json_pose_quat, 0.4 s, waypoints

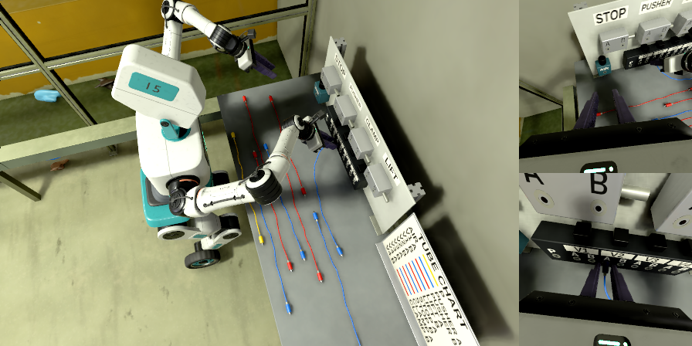R 637 -80 934, 67 0 -74, 1 -100 0, 25. L 462 199 1101, 67 -8 -74, -11 -99 0, 34. Base. Camera 226 -708 2109, 8 44 -90, 97 -24 -3
{"right": {"position": [0.637, -0.080, 0.934], "rotation": [0.000, -0.934, -0.005, -0.358], "gripper": 0.025}, "left": {"position": [0.462, 0.199, 1.101], "rotation": [0.020, 0.932, -0.053, 0.358], "gripper": 0.034}, "base": [0.000, 0.000, 0.000]}

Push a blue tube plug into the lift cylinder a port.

{"right": {"position": [0.592, -0.090, 0.980], "rotation": [-0.040, -0.928, 0.097, -0.356]}}
